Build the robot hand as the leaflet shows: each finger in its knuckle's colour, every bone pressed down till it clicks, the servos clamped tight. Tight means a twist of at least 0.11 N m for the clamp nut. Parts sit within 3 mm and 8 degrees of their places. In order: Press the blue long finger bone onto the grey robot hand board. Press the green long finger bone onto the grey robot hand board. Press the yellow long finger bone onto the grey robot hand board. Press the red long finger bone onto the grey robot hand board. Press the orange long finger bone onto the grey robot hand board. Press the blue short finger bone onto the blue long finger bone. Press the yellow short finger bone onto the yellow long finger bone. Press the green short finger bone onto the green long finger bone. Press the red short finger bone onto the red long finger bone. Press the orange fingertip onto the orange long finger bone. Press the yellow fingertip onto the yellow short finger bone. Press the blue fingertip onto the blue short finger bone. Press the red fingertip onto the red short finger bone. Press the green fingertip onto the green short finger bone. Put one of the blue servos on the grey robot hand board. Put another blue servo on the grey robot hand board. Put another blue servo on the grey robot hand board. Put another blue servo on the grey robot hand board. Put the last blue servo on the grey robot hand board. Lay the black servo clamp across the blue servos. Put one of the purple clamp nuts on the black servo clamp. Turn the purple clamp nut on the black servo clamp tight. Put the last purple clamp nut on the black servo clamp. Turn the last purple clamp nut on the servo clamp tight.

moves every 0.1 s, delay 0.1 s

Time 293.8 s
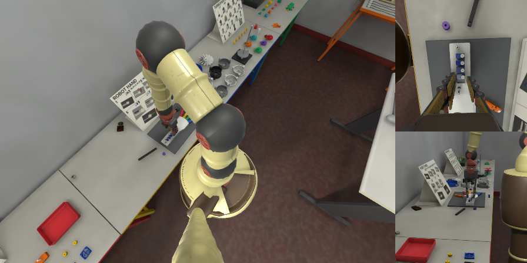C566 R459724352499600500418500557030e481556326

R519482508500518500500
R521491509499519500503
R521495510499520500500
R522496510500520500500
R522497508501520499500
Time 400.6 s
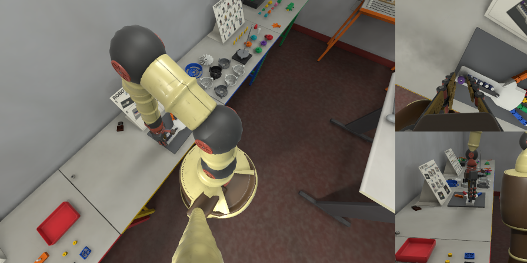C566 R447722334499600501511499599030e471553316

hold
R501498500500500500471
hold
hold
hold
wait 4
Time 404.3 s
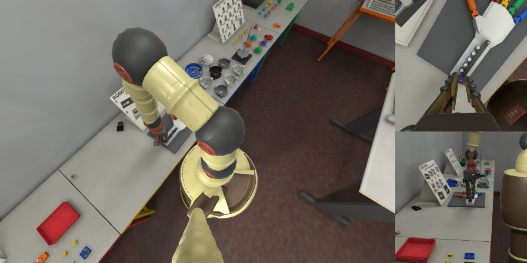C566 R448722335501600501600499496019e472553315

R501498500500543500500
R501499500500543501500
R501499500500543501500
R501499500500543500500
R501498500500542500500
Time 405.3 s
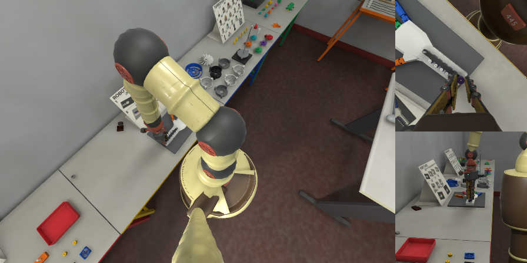C566 R448722334501600499504499400019e473553316

hold
hold
R501499500500500500515
R501499500500500500511
hold
hold
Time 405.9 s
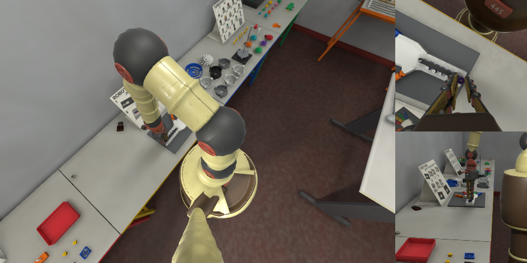C566 R448722334501600499489499401019e473553316

hold
hold
R502498500
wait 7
R501499500500497500500
R501499500500486500500
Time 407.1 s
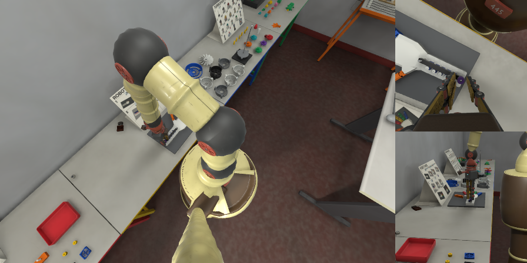C566 R448722334501600499489499401030e473553316

R501499500500474500500
R501498500500468500500
R501498500500467501500
R501498500500467501500
R501499500500467500500
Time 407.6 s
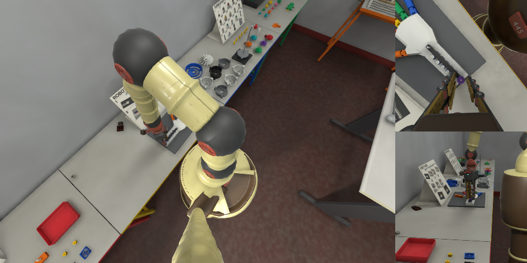C566 R448722334501600499529499404030e473553315

R501499501500467500500
R501499501500467500500
R501498500500467500500
R501498500500466500500
R501498500500467500500
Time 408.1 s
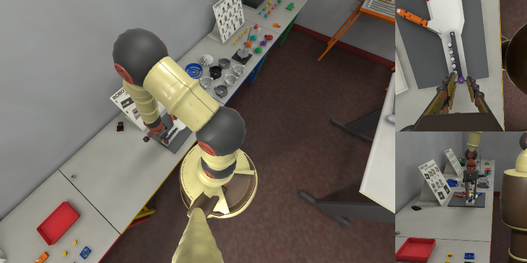C566 R448722334501600500577499436030e473553315

R501499500500467500500
R501499500500467500500
R501499500500467500500
R501499500500467500500
R502499500500467500500
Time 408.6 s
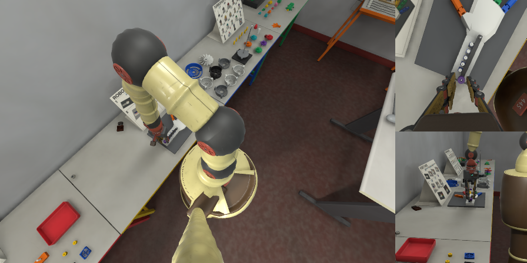C566 R448722334501600501599499489030e472553315

R502499500500467500500
R502498500500467500500
R501498500500467500500
R501498500500467501500
R501499501500467501500
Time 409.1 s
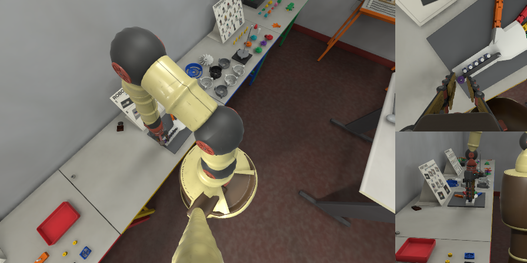C566 R448722334501600501589499545030e472553316

R502499501500467500500
R501499500500466500500
R501498500500466500500
R501498500500467500500
R502499500500467500500
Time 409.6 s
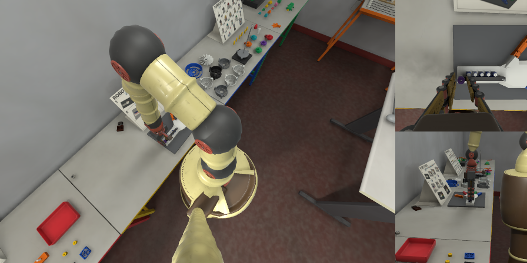C566 R447722334499600501549499587030e471552316

R502499500500470500500
R502499500500481500500
R501498500
hold
hold
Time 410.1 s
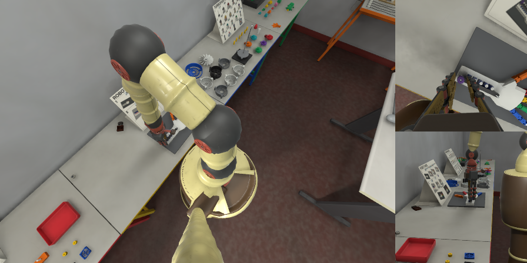C566 R448722334499600501511499599030e471552317

hold
hold
hold
R501499500500500500470
hold
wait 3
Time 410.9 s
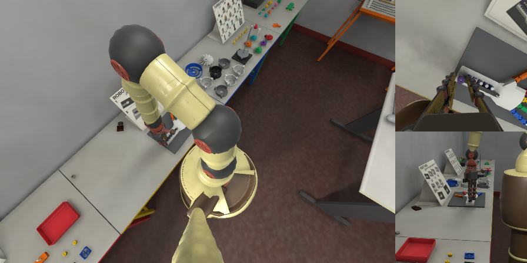C566 R447722334499600501512499599029e471552317

hold
hold
hold
hold
hold
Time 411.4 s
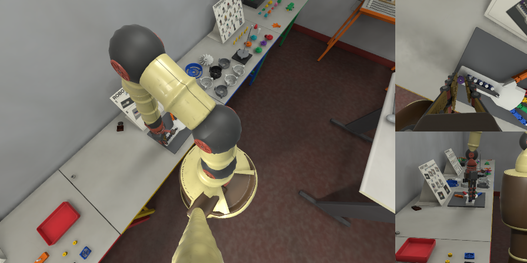C566 R447722334499600501512499599019e471552317

hold
hold
hold
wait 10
R501498500500503500500
R501498500500518500500
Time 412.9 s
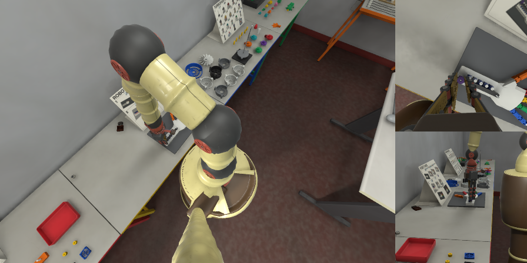C566 R447722334499600501512499599019e471552317

R501498500500533501500
R501498500500541501500
R501498500500543500500
R501498500500543500500
R501498500500543500500
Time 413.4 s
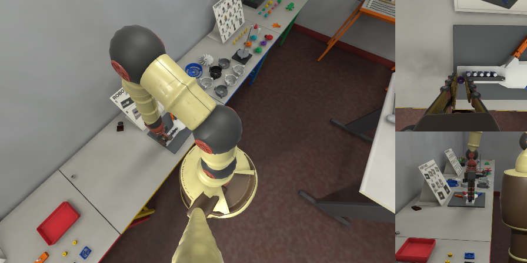C566 R448722334500600501560499580019e471553316

R501498500500543500500
R501498500500543500500
R501498500500543501500
R501498500500543501500
R501498500500543500500
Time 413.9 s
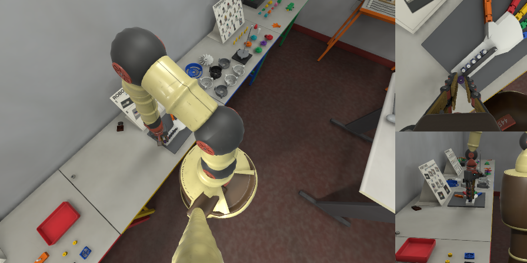C566 R448722334501600501598499518018e472553315

R501498500500543500500
R501498500500543500500
R501498500500543501500
R501498500500543501500
R501498500500543500500
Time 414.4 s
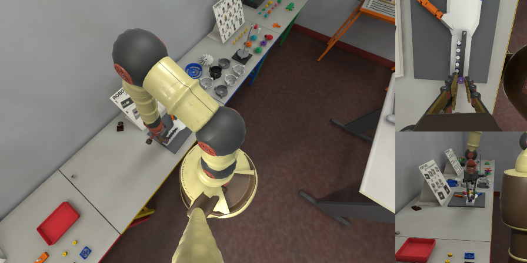C566 R448722334501600500584499446018e473553315

R501498500500543500500
R501499500500540500500
R501499500500488500500
hold
hold
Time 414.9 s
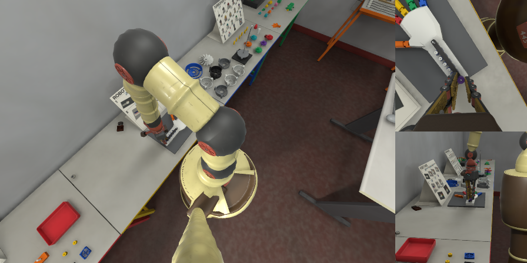C566 R448722334501600499548499412019e473554315

hold
hold
R501499500500500500514
R501499500500500500511
hold
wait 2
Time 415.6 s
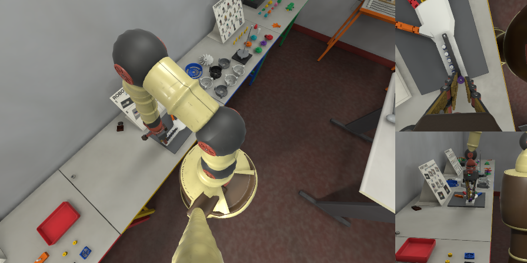C566 R448722334502600499561498421019e472554315

hold
hold
R502498500
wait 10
R501499500500500501500
hold
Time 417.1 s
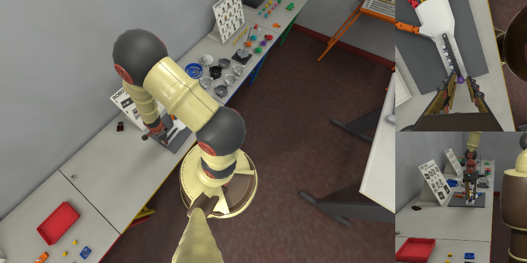C566 R448722334502600499561498421030e472554315

R501499500500500501500
R501498500501500501500
hold
hold
hold
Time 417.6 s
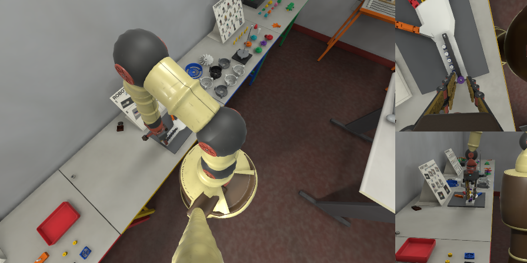C566 R448722334500600500561500421030e473553315

R501499501500498501500
R501499501500487501500
R501499500500475500500
R501498500500468500500
R501498500500467500500
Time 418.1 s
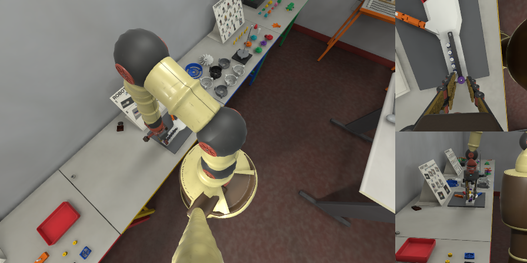C566 R448722334500600500574500432030e473553315

R502498501500467500500
R502499500500467500500
R501499500500467500500
R501499500500467500500
R501498500500469500500
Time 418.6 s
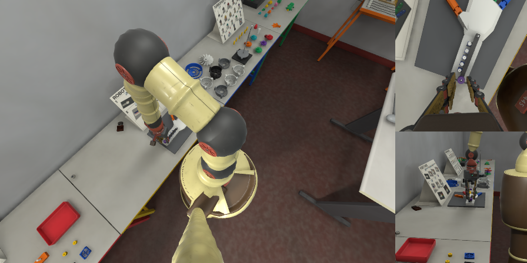C566 R448722334500600500599500484030e473553315

R501498500500480500500
hold
R501499500500499500500
hold
hold
hold
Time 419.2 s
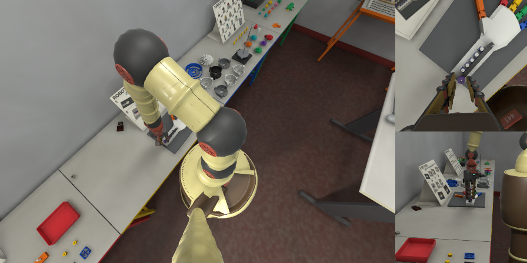C566 R448722334500600500599500513030e473553315

hold
R502499500500500500471
hold
hold
R501498501
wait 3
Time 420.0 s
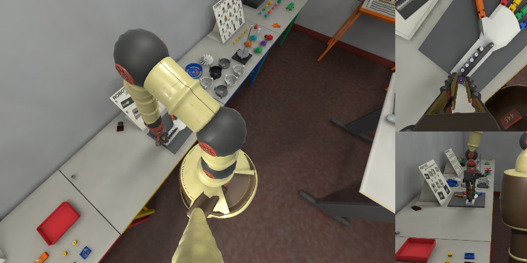C566 R448722334500600500599500513019e473554315

R501498500
hold
hold
hold
hold
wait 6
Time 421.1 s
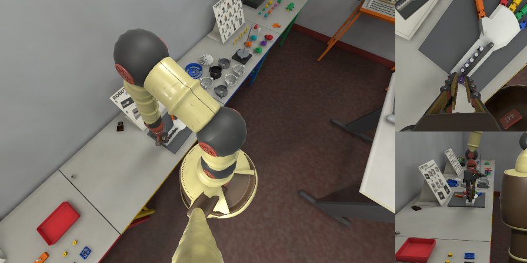C566 R448722334500600500599500513019e473554315

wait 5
R501498500500502501500
R501498500500506501500
R501498500500510500500
R501498500500511500500
R501498500500508500500
R501499500500500500500
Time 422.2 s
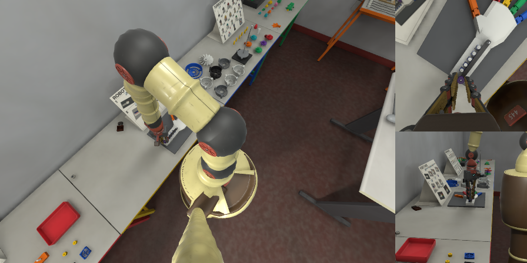C566 R448722334500600500600500503019e473553315

hold
hold
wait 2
R501499500500500500515
R501499500500500500511
hold
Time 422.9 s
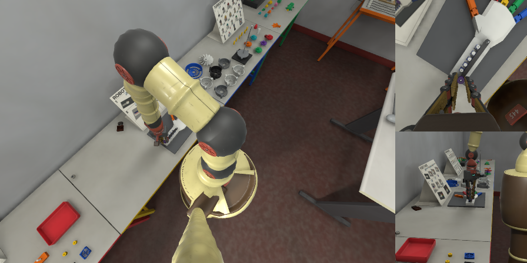C566 R448722334500600500600500502019e473554315

hold
hold
hold
R502498500
hold
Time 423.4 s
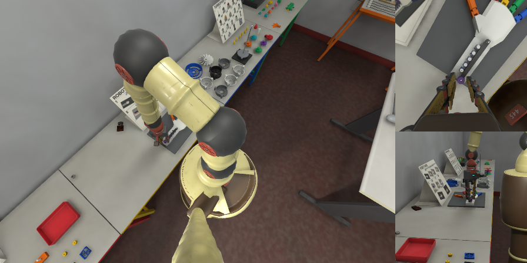C566 R448722334500600500600500503030e473554315

hold
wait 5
R502486501
R503475505
R510475518500501501500
R520485530500503500500
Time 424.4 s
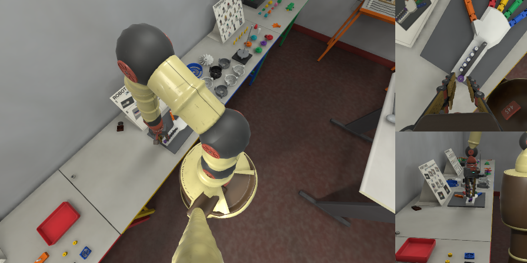C566 R449716336500600501600500503030e476550313

R525493538499504500500
R525497541500504500500
R525499540500504500500
R527499539501503499500
R527499540501503499500
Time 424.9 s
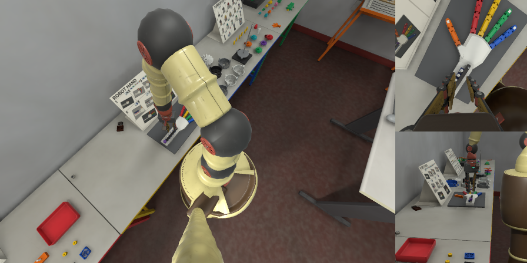C566 R460714354499600499600501496030e485549321

R526499542501504499500
R526501543501504499500
R526502542501504499500
R526502542501504499500
R526501541501504499500
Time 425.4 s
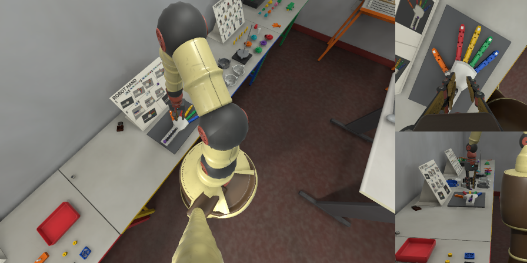C566 R472715375499600500599501490030e493551333

R526502540501503499500
R526503540501503500500
R525503540501504500500
R525503540501504499500
R525503538501503499500
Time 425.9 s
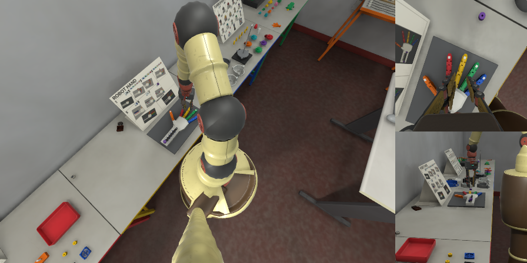C566 R485717395499600500599501483030e500556344

R525503538501503499500
R524502539501504500500
R524503540501504500500
R524503539500504499500
R524502539500504499500
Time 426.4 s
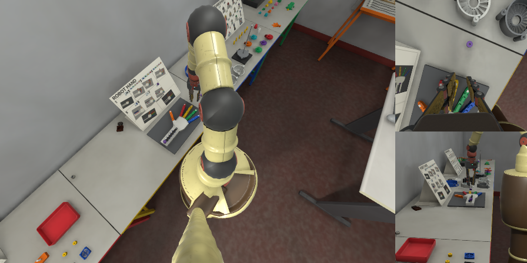C566 R497719415499600500597501477030e507563354

R524502540501504499500
R524503539502503500500
R519510530501502500500
R513516520501502500500
R506519509
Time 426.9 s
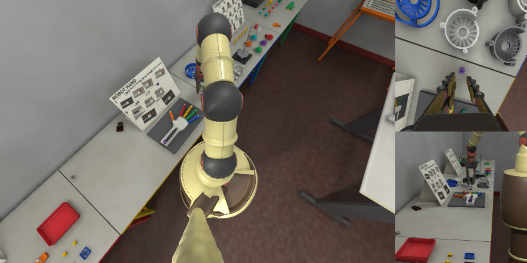C566 R508723433499600499596501472030e513573364

R502516503501501499500
R500509498
hold
hold
hold
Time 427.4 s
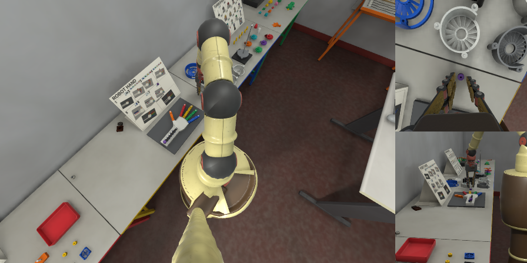C566 R509729434500600500596500471030e514579368

hold
hold
R499498498
hold
hold
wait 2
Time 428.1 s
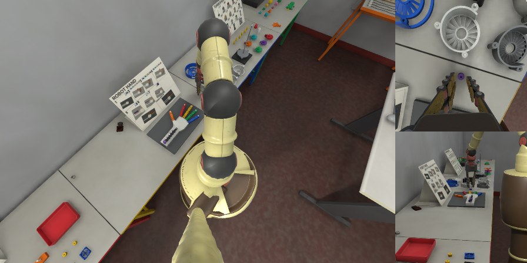C566 R509729434500600500596500471030e513578368

R500500499
R500502500
R500503500
R501502500
R500502500
R500502499
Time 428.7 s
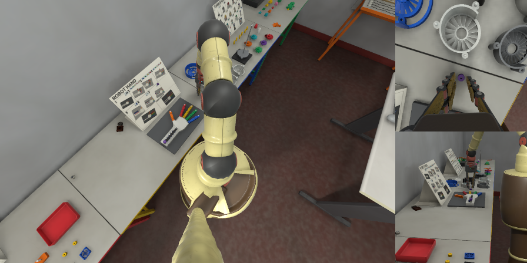C566 R509731435500600500596500471030e513580368

R499503499
R500503499
R500504499
R500503498
R500501498
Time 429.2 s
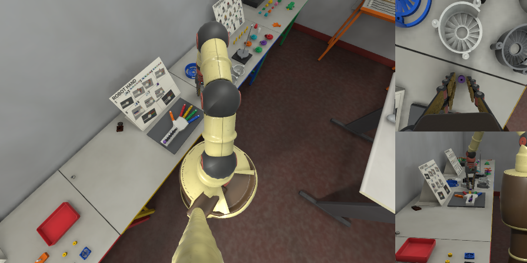C566 R509733435500600500596500471030e513582369

hold
hold
R500498499500500500471
hold
hold
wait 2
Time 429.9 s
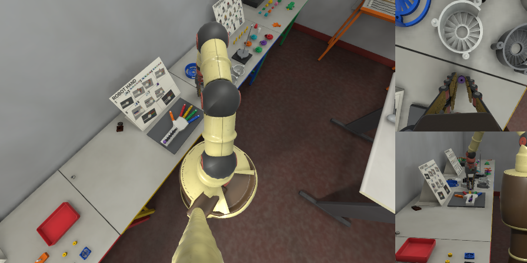C566 R509734435500600500596500471019e513582370

hold
hold
hold
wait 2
R500485498
R499472497501501500500
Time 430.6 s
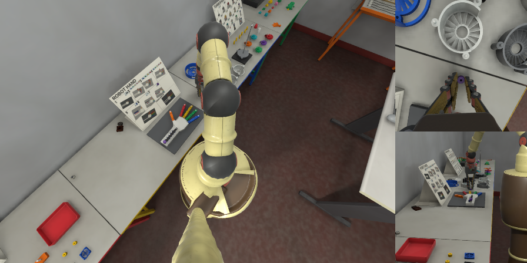C566 R509734435500600500596500471019e513582370

R493463488501503500500
R486466475500504500500
R480472466500504500500
R478477462500505500500
R478483459499505500500
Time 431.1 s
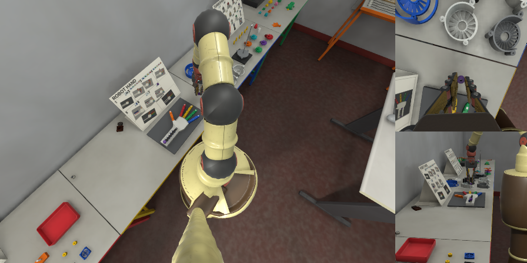C566 R503719425500600501594500466019e511569360

R478486458499505500500
R477491457499505500500
R477495456499505501500
R477498454499505501500
R477498455500505501500
